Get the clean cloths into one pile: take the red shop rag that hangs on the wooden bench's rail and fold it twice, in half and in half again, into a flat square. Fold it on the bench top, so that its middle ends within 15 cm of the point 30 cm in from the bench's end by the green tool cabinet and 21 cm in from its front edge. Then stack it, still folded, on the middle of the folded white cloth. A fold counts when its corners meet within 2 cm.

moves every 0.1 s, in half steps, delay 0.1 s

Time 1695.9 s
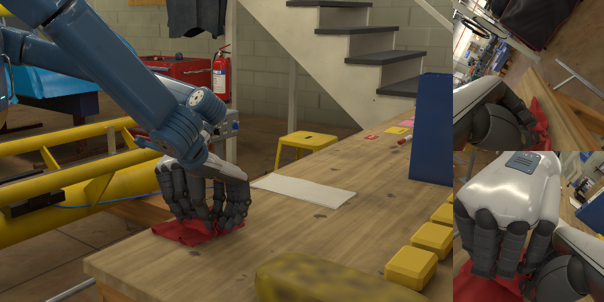C515 R490610498501600501563498578000t523560673i530582677m506579676r482580673l461583655e400470447 L473609513519594473564509576000t520443677i530423679m505423678r482423673l460421656e416543634

Rt499489502m500505501l500507500 Lt500509500i500492499m500494500r500493500l501494499
Rt500497501i500501500
Rr500501500 L498496503t500500501
R497496500 Li500501500r500499500
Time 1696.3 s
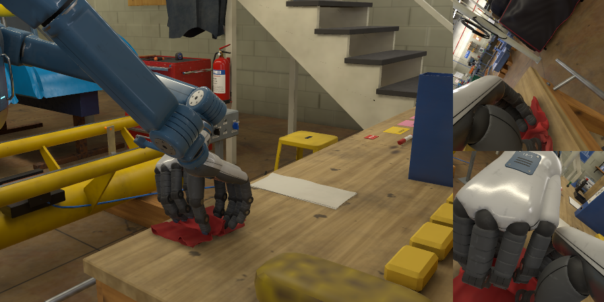C515 R490610498501600501563498578025t521543677i530589678m506590678r482589673l461592655e400470447 L473609513519594473564509576024t521456676i530411678m505412678r482412673l461409655e416543634

Lt500499500
R497494500 L496494502
hold
R499490502 L496492502
R500484500 L495484504
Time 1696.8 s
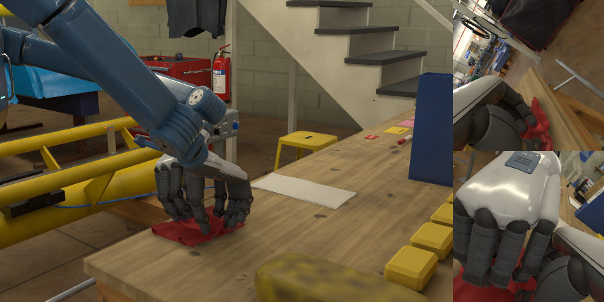C515 R490609497501600501563498578024t521544677i530589678m506590678r482590673l461592655e400470447 L473609513519594473564509576022t521455677i530412678m505412678r482411673l461409655e416543635

R503474500 L493474507
R504464498 L490464510
R500460490e498486506 L491460516500498500500
R489464477498500503500e493484503 L499464529500496503500
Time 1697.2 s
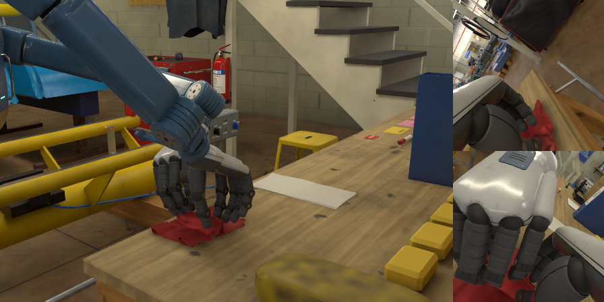C515 R491605497501600501563498578024t521544677i530589678m506590678r482590673l461592655e399467448 L472604514519594473564509576022t521455677i530412678m505412678r482411673l461409655e417541637

R483476473495500504500 L505472531500494503500
R490486483 L506486519
hold
hold
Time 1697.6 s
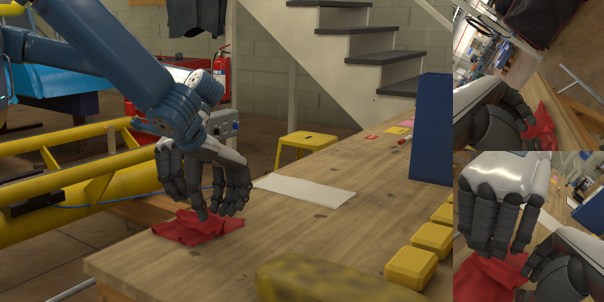C515 R489599492500600500563500578024t521544677i530589678m506590678r482590673l461592655e396462447 L472598519519595474562509578022t521455677i530412678m505412678r482411673l461409655e417538643

hold
L496496502
hold
L495494504
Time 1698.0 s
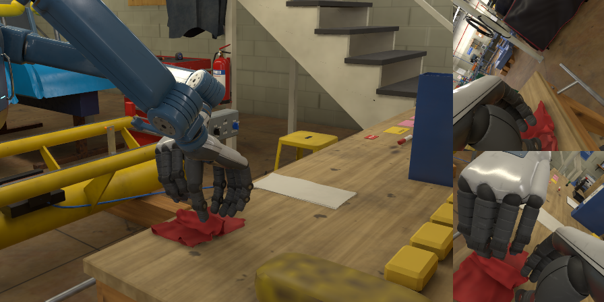C515 R490599492500600499563501578024t521544677i530589678m506590678r482590673l461592655e396462448 L473599518519595474562509578022t521455677i530412678m506412678r482411673l461409655e417539642

hold
hold
hold
R475496472498500503500 L514494532499492502500t500503500i500497500m500497500r500497500l500496500e502496514
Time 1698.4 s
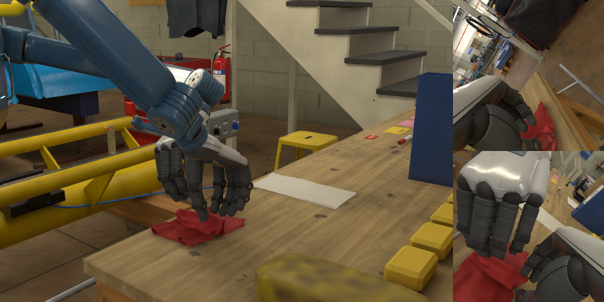C515 R489599492500600499563501578024t521544677i530589678m506590678r482590673l461592655e396462448 L472598519519595474562509578022t521455677i530412678m506412678r482411673l461409655e417538643

R454494444493500507500 L530488558500484503500t500507500i500494500m500493500r500493500l500493500
R450492442491500506500 L536486563501480506500t500510500i500491500m500491500r500490500l500490500
R457492457493500507500 L528492547501478506500t500511500i500489500m500489500r500489500l500489500
R470496473 L524496525501472506500
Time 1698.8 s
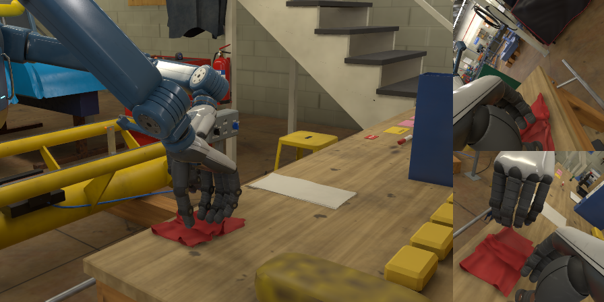C515 R481599481497600495563506578024t521544677i530589678m506590678r482590673l461593655e392458446 L478597529519595477552510585038t521463677i530404678m505404678r482403673l461400655e417537650

R481500492 L518498506501466508500
R487500498 L514500495501466508500e503486500
R487500501 L514500495503466507500
R485498504 L514496495503464507500
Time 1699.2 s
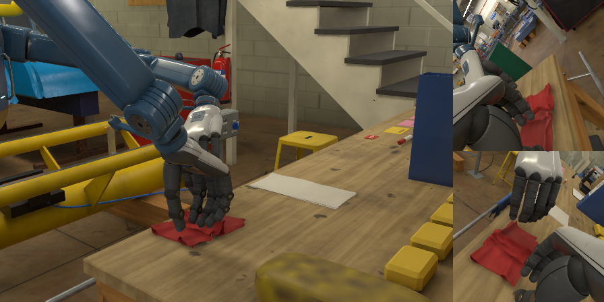C515 R478599479495600494563508578024t521544677i530589678m506590678r482590673l461593655e390456445 L483597530518597483529512595050t521469677i530398678m505398678r482397673l461394655e417535654

R485498504 L512498497500464507500
R486498502 L512496497500466507500
R488500503 L512500497500466507500
R488500503 L515498493501466506500e504468488
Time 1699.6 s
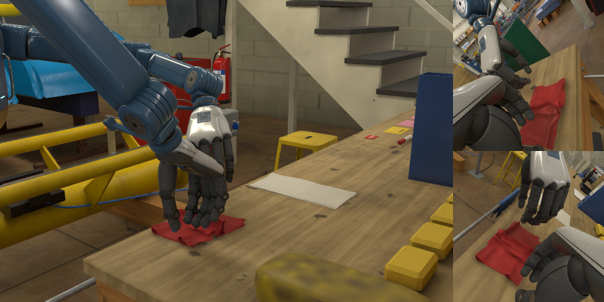C515 R475599479495600493563508578024t521544677i530589678m506590678r482590673l461593655e388456445 L486598529515598489501511599050t521469677i530398678m505398678r482397673l461394655e418530655

R486500502 L514498495501466506500e507468480
R486500502 L514496495501464506500e506470477
R486498502 L512500494503464507500e503470475
R486498502 L514498495503466507500e503472472
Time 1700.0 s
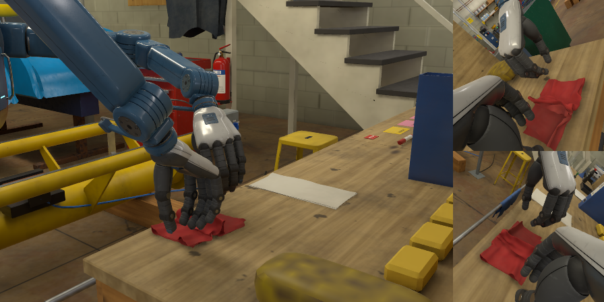C515 R473600479495600493563508578024t521544677i530589678m506590678r482590673l461593655e387455444 L490598528511599494474509596050t521469677i530398678m505398678r482397673l461394655e419522653

R488498503 L514498495501466506500e503470468
R486500502 L514498495501466506500e502472467
R488498503 L512496494503466507500e500472463
R486502502 L512502497503466507500
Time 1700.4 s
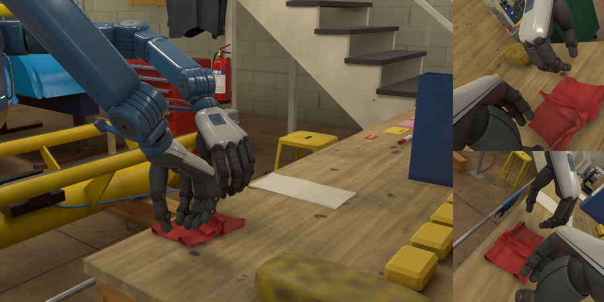C515 R470601479495600493562509578024t521544677i530589678m506590678r482590673l461593655e386455443 L493599527506600497449506586050t521469677i530398678m505398678r482397673l461394655e420514648

R486500502 L515498496503466507500e500498463
R489498502 L511500495502472504500e499514470
R493498503 L505500496502480501500e500518476
L500498500502490501500
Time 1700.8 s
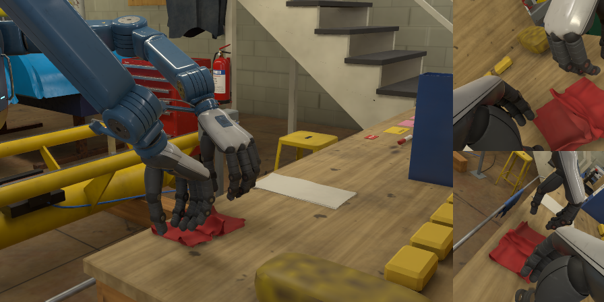C515 R468601479495600493563508578024t521544677i530589678m506590678r482590673l461593655e385455442 L496600526501600499431501572050t521469677i530398678m505398678r482397673l461394655e420512642

R496496502 L497496500500498500500
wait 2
L498498503
hold
L498500503
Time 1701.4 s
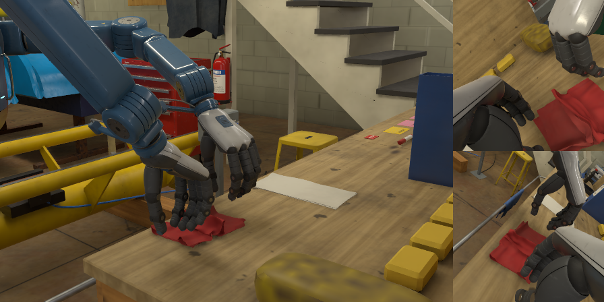C515 R468601479495600493563509578024t521544677i530589678m506590678r482590673l461593655e385455442 L496600526500600499429501570050t521469677i530398678m505398678r482397673l461394655e420512641

hold
hold
hold
R501500506 L494502495t500495500i500503500m500503500r500504500l500503500
R506504512e516512504 L489506485t500494500i500505500m500504500r500505500l500505500e500530480
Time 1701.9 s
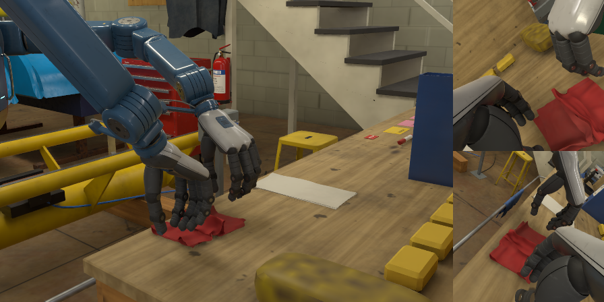C515 R468601479494600493562509578024t521544677i530589678m506590678r482590673l461593655e385455442 L496600526501600499429501570050t521469677i530398678m505398678r482397673l461394655e420513642

R512508518e528516513 L484512474t500495500m500504500r500505500l500505500e499546474
R515510521e531518515 L482514470t500499500i500501500m500499500l500503500e497552470
R514512522e528522513 L482518470t501494499i500503500m500501500e495554469
R510514520 L483518473t500499500i500501500e495556469
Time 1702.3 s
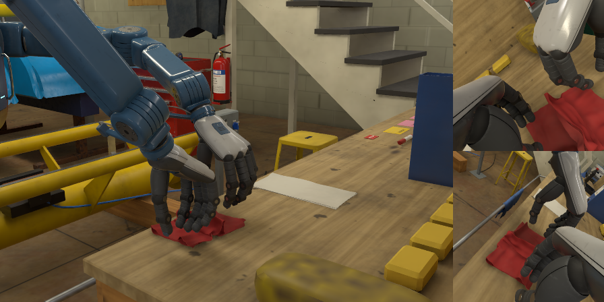C515 R471604483494600493563509578024t521544677i530589678m506590678r482590673l461593655e389456444 L494603520500600499429501570041t521464677i530402678m505401678r482403673l461400655e420519638

R505516514 L488520482t500498500m500501500e494552474
R501518506 L495522494t500503500m500502500e493542485
R499522502 L494524501t500502500e495542486
R499522502 L494522501e494538488
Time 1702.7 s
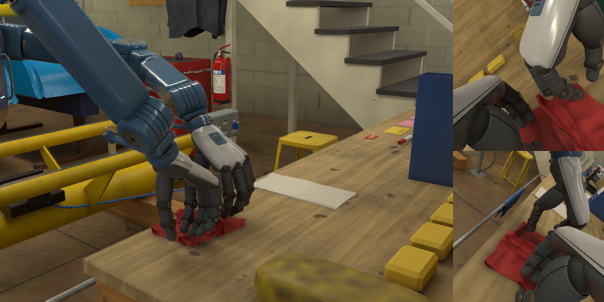C515 R473609485494600493562509578024t521544677i530589678m506590678r482590673l461593655e392460445 L492608516500600499429501570038t522462676i530404678m506403678r482403673l461400655e419528635

R497518500 L496518502e494534488
R496512502 L499512502e494530488
L498504503e497520488
hold
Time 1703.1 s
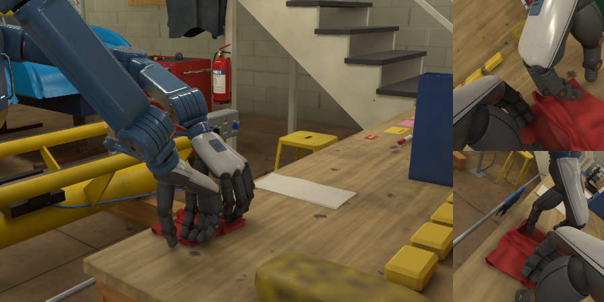C515 R473612485495600494562508578023t521544677i530588678m506589678r482590673l461593655e393463444 L492612516500600499429501570038t522463676i530404678m506404677r482403673l461400655e418535635

hold
Ri500502501
Lt499501501
R494502495 L503500507
R491504491i501503501 L508500513
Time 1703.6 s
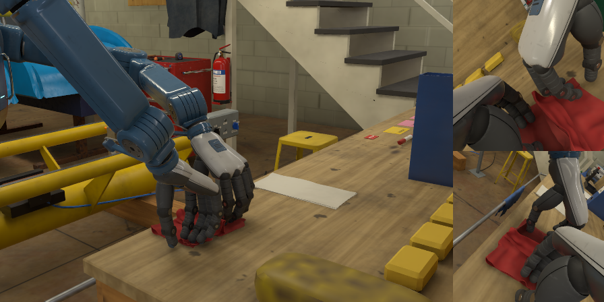C515 R473612485495600494563508578023t521544677i529588678m506589678r482590673l461593655e393463443 L492612516500600499429501570038t522462676i530404678m506404677r482403673l461400655e418535635

R488504489 L512502518t499502500
R487504488 L513502519
R487504488 L514502522
R488504486 L514502522
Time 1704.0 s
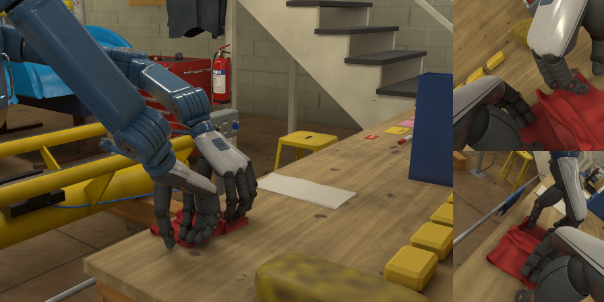C515 R472612483495600494563508578025t521544677i530590678m506589678r482590673l461593655e391464442 L495612519500600499429501570038t522463677i530404678m506404677r482403673l461400655e418535636

R486504485i499500500 L514502522
R486504485 L512502521
R488504486i500499500 L512502518t498501500
R490504490 L510502517
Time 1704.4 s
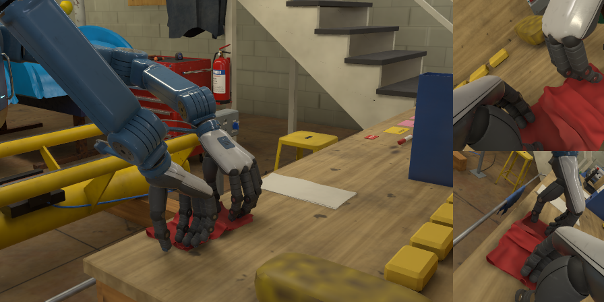C515 R470612481495600494562507578025t521544677i530590678m506589678r482590673l461593655e389464439 L498612523500600499429501570038t522463677i530404678m506404677r482403673l461400655e418536638

R492504494
Ri500499500
hold
R496504499 Lt498502501
hold
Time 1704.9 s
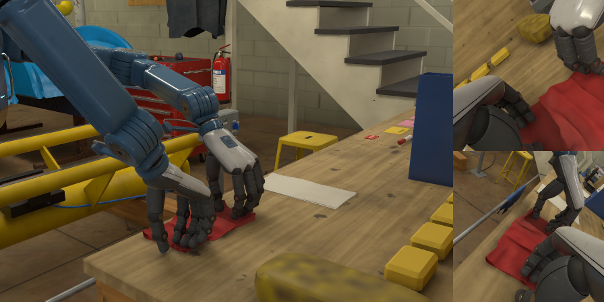C515 R469612479495600494563508578024t521544677i530589678m506589678r482590673l461593655e389464439 L499612525500600499429501570038t521463676i530404678m506404677r482403673l461400655e418536639

hold
R494504498i499500500 L501502506
L504502508
R494504495 L506502512
R494504495 L506502512t498502500
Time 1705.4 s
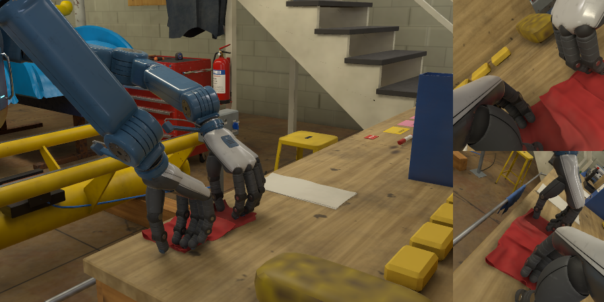C515 R469612479495600494562508578024t521544677i529588678m506589678r482590673l461593655e388464439 L500612525500600499429501570038t521463677i530404678m506404677r482403673l461400655e418536639

R494504495i500501500 L506502512
R494506495m501500500 L505504511
R492506494i501501500 L505504511
L505502511
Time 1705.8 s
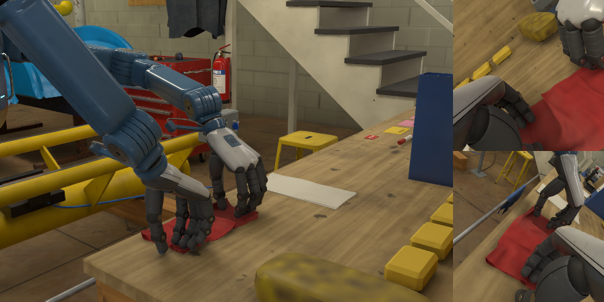C515 R468612478495600494562508578024t521544677i529589678m506589678r482590673l461593655e388464438 L501612527500600499429501570039t521464677i530404678m506404677r482403673l461400655e418536640

hold
Rm499500500
Lt499501499
hold
L499502504500500500500
